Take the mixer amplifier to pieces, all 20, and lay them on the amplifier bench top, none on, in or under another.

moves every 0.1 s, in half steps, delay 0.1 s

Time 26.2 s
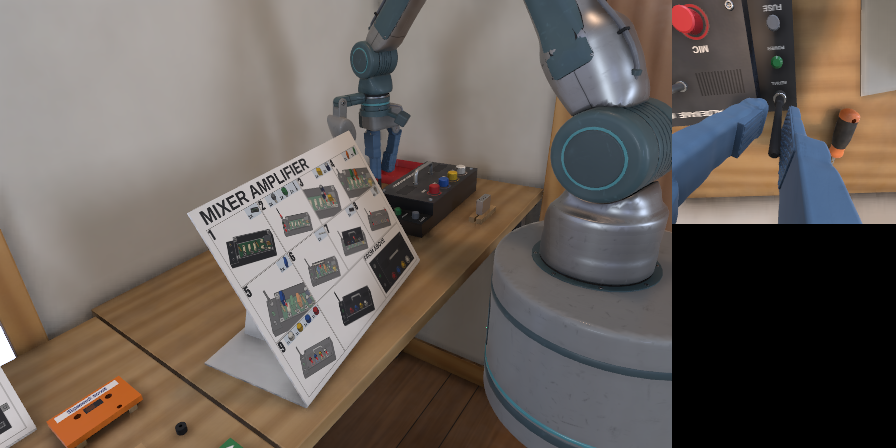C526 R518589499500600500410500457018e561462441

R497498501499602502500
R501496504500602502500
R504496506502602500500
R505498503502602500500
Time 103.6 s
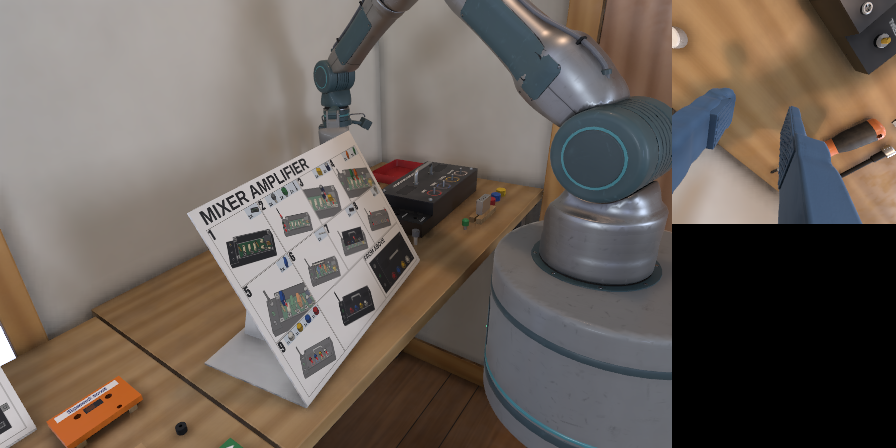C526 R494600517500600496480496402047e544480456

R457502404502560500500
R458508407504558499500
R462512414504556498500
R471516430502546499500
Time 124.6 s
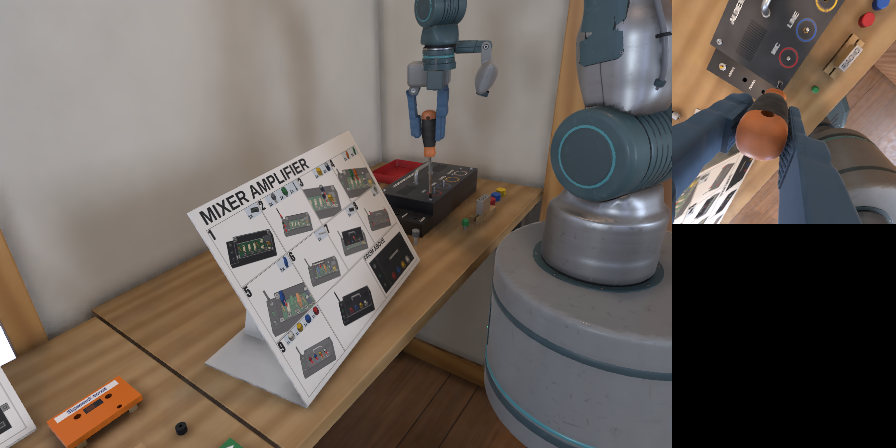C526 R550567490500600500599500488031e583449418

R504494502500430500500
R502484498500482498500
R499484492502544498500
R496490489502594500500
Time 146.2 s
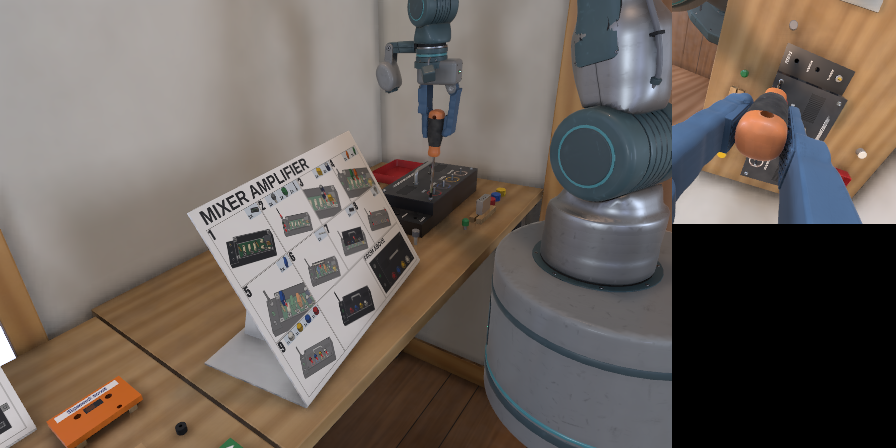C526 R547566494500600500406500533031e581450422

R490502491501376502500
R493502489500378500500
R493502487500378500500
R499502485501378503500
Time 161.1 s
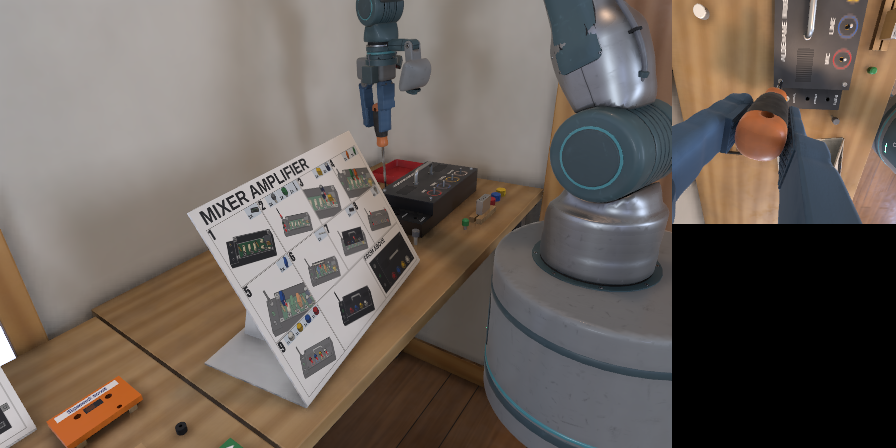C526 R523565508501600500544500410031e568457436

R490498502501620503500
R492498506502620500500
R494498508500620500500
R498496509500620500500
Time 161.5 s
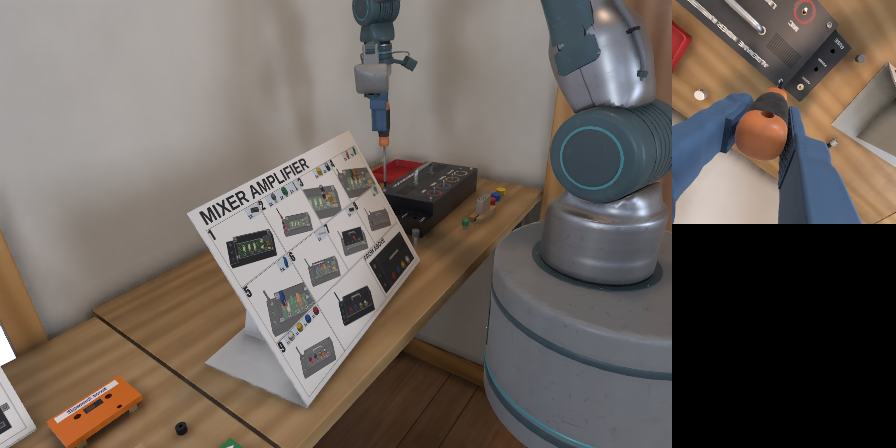C526 R521565509500600500457500410031e567458437

R500496509501620502500
R503496508501620502500
R505498507500620500500
R505498507500620500500
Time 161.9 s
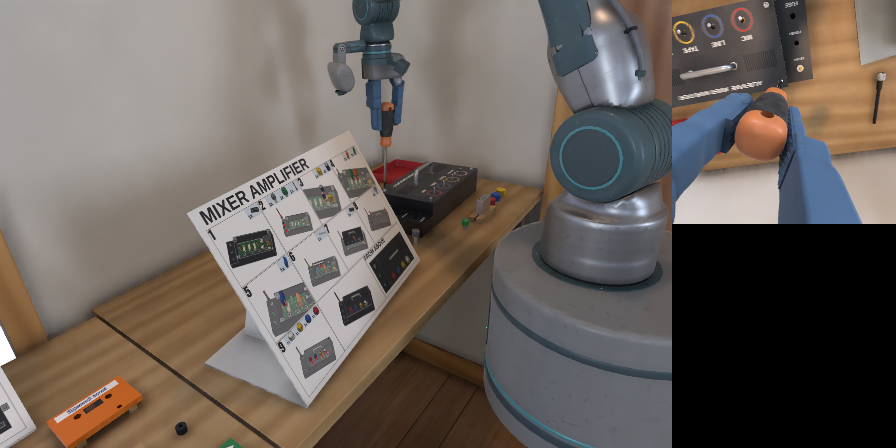C526 R521565511500600499403500477031e567459439

R507498506502620500500
R510496504502620500500
R511496502500620500500
R511496499500612500500
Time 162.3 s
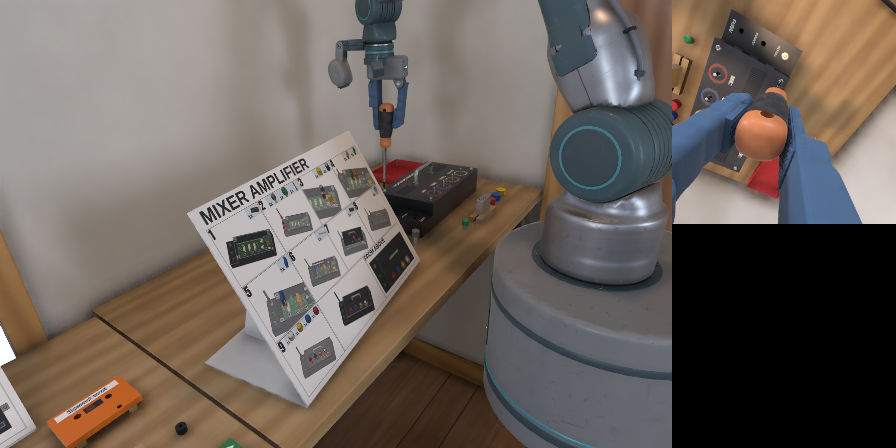C526 R523565513499600500422500562031e568459439

R508496497502570499500
R503496497501526498500
hold
hold
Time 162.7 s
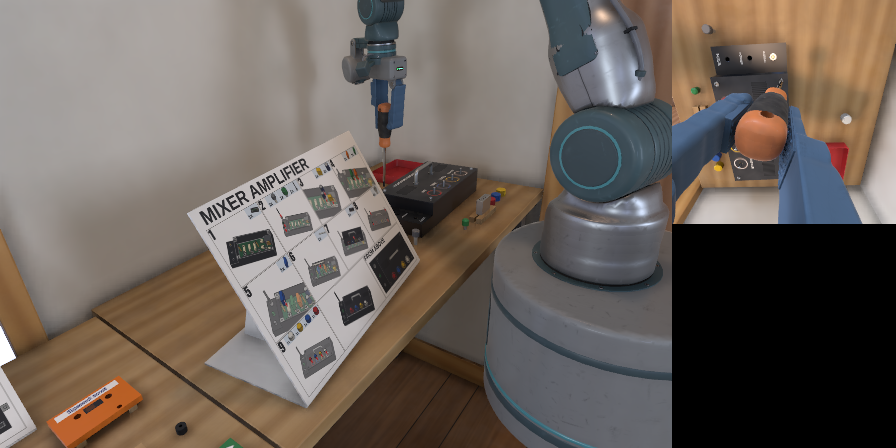C526 R524565513500600500445500584031e568459439

R506500494500550500500
R513504492500592500500
R510510494500570500500
R503514497500516500500
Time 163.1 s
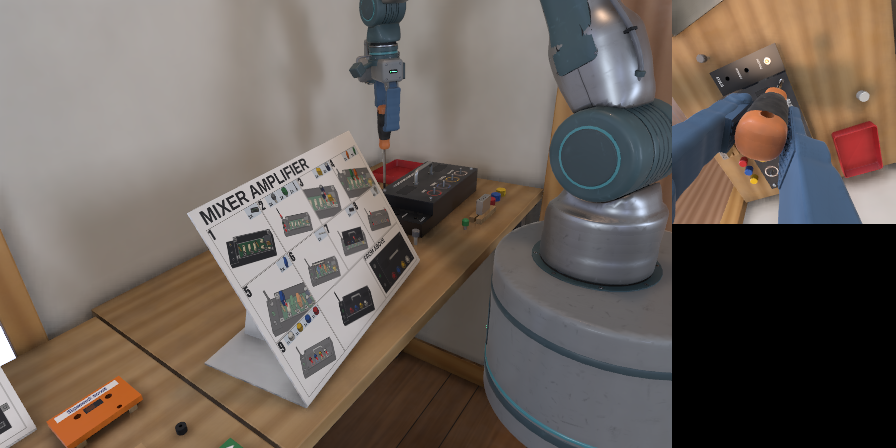C526 R525566512500600500486500599031e568458439

R496510499500454500500
R492504501500404500500
R490502499500382500500
R488502498500378500500
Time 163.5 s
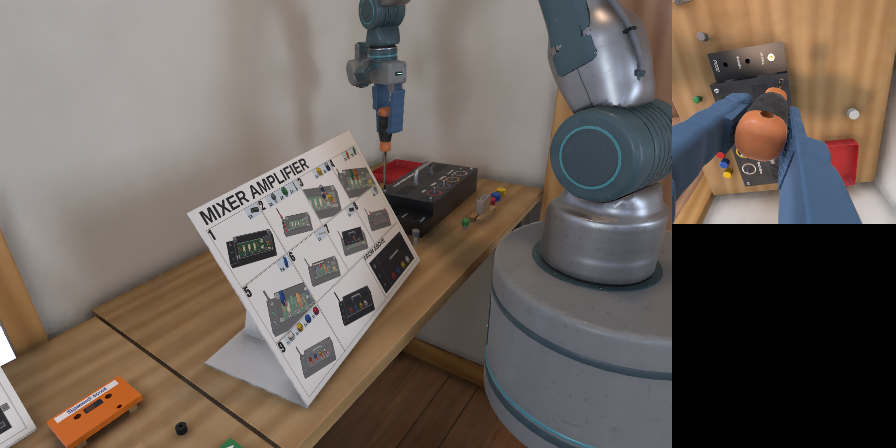C526 R524567513500600500435500576031e567459440

R490502494500378500500
R490502490500378500500
R493502488498378501500
R493502487498378500500
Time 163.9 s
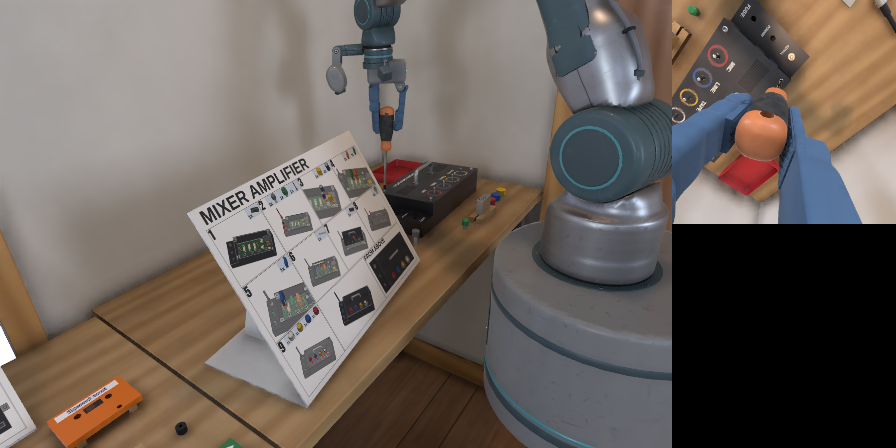C526 R521567512500600501400500497031e566459440

R495502484498378498500
R498502483499378498500
R502502483498378499500
R506502487497378500500
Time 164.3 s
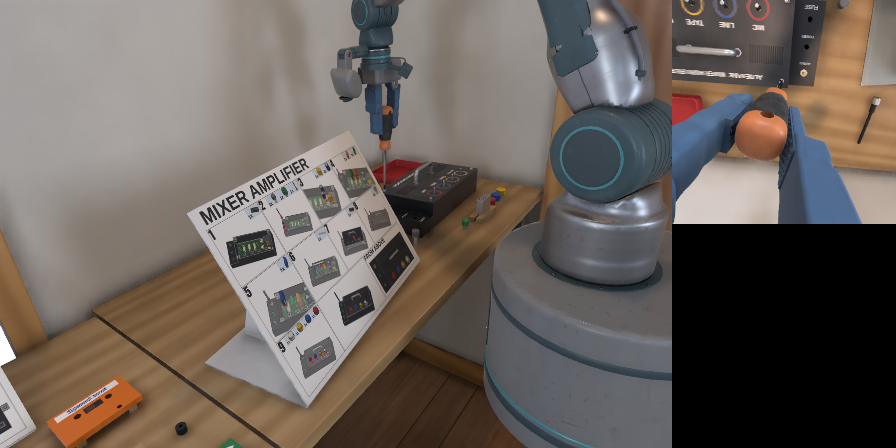C526 R521567510500600501440501420031e567458438

R508502487499378498500
R509504490498378496500
R510504490499378496500
R512502492500378498500
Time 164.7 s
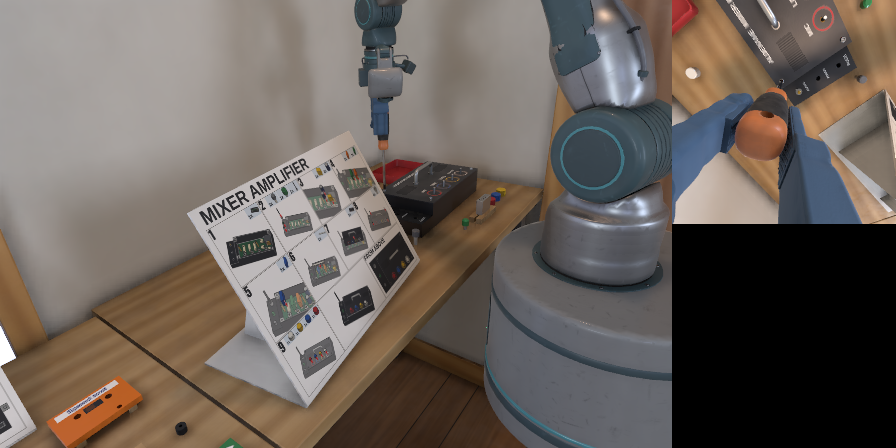C526 R522567508500600500526500403031e568458437

R514502495501378498500
R513502500499378497500
R511502502500378497500
R511502502502378499500
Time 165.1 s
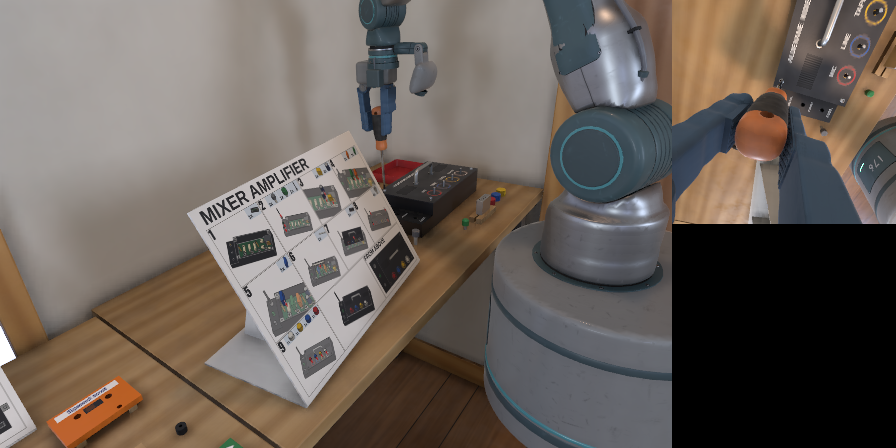C526 R524567508500600499591500460031e568457437

R509502505502378499500
R507500505502386500500
R504492504502426500500
R502482499502480500500
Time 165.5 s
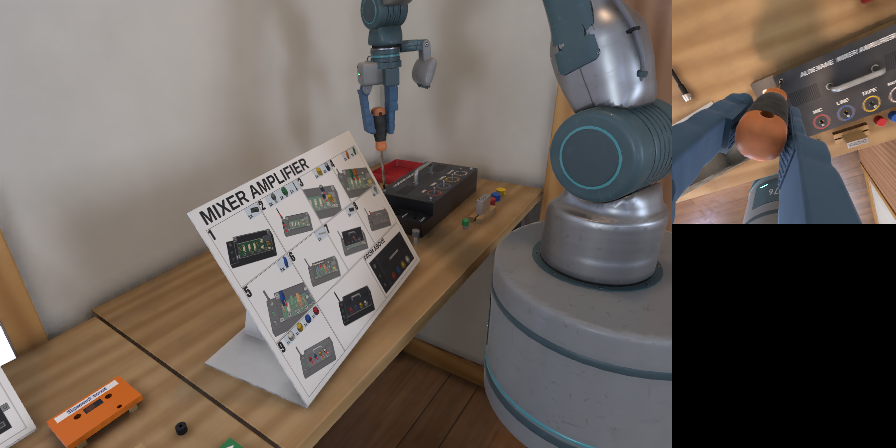C526 R526567509500600499594500533031e569458437

R499482496502544501500
R497490490502594501500
R494496491500616500500
R492496492500620500500
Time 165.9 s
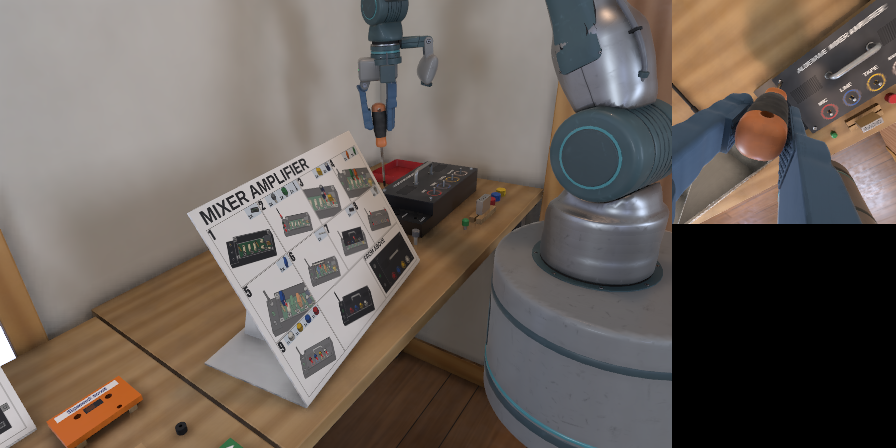C526 R525565508500600500597500478031e569457436

R490496492500620500500
R488498494500620500500
R490498497498620501500
R490498500499620502500
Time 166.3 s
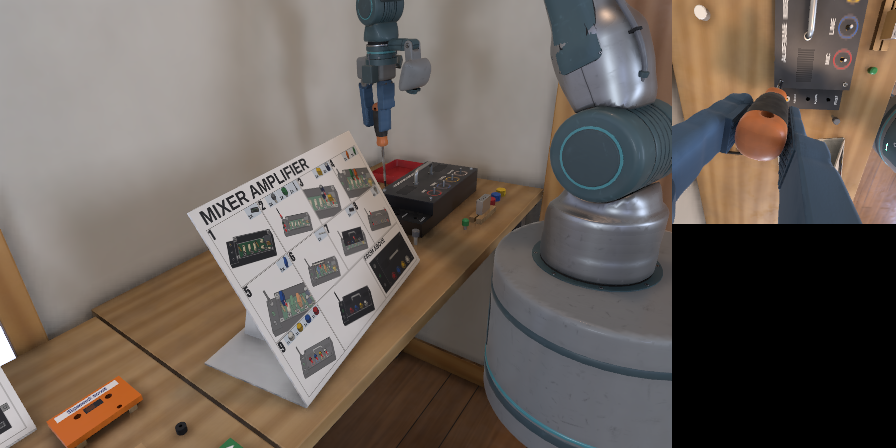C526 R523565508500600500543500410031e568457436

R492496503500620500500
R491496504500620500500
R494498506502620500500
R495498507502620502500
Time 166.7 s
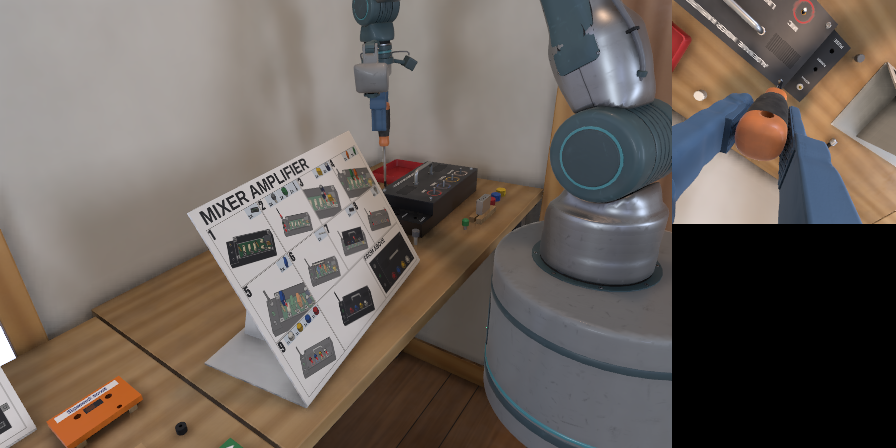C526 R521565509500600500457500410031e567458437

R499498507501620502500
R502498509500620500500
R505498509500620500500
R506496505500620500500
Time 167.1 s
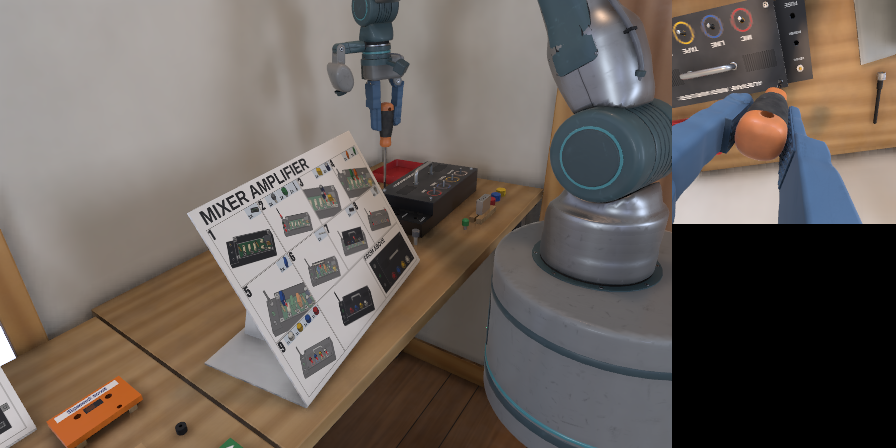C526 R521565512500600500403500478031e567459439

R507496504502620500500
R510496502502620500500
R511496502500620500500
R511496499500610500500
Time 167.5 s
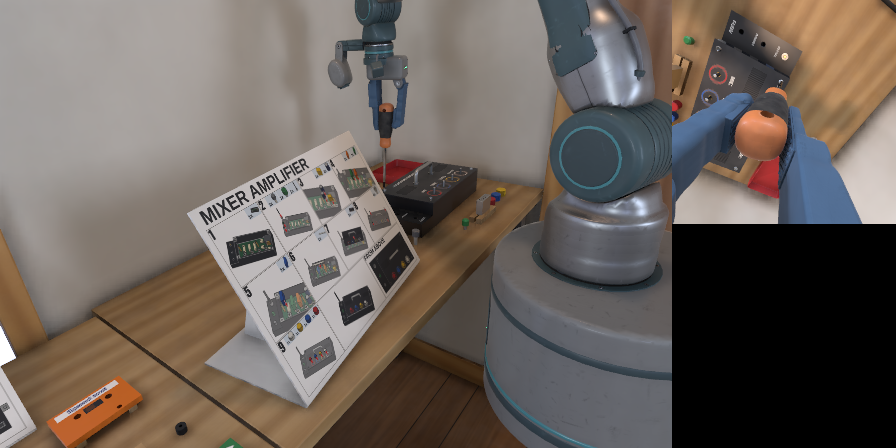C526 R523565513500600500422500562031e568459439

R507498499502570499500
R503498497501526498500
hold
R501498496500500500500
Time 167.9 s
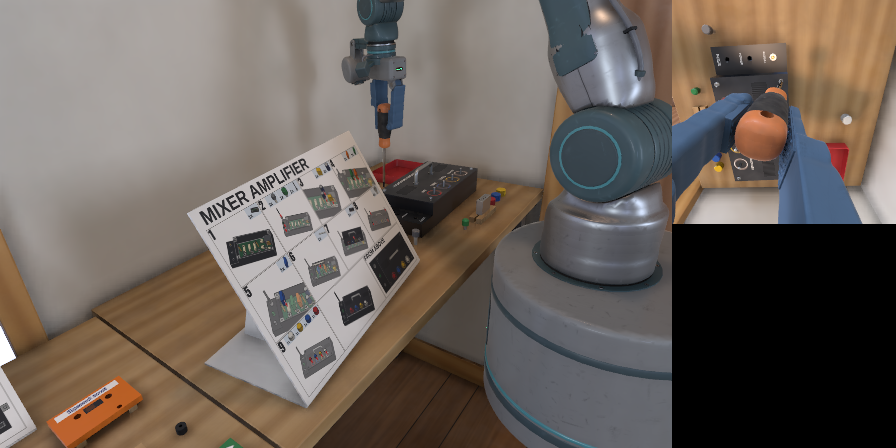C526 R524565513500600500445500583031e568459439

R502496497500508500500
R508498496500550500500
R510500495500586500500
R509508495500566500500
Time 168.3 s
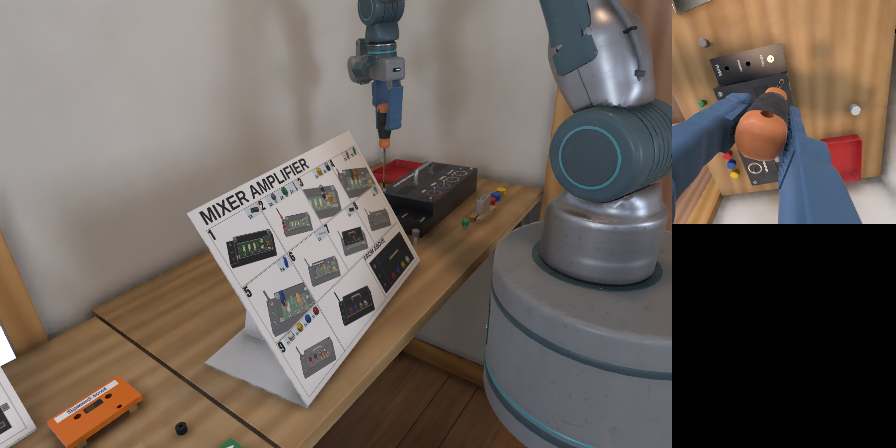C526 R525565512500600500476500597031e568458439

R503512497500516500500
R498508500500454500500
R492502499500406500500
R490500499500382500500
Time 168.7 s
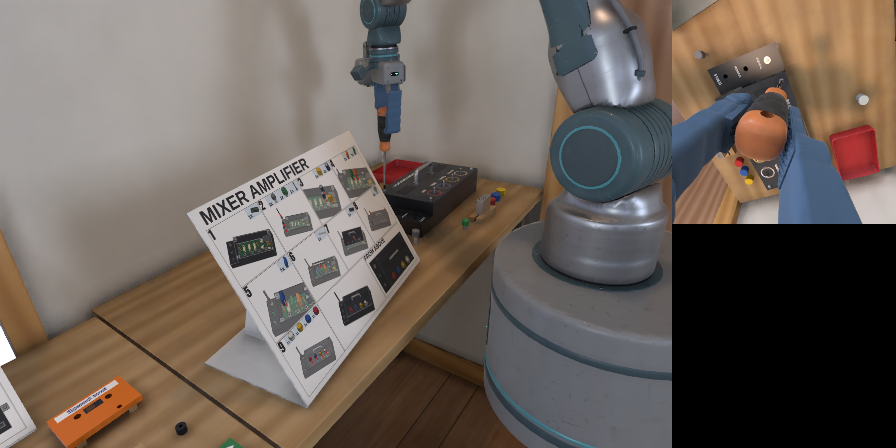C526 R524567513500600500454500589031e568459440

R487500495500378500500
R488500492498378499500
R488500491497378500500
R492500486498378501500
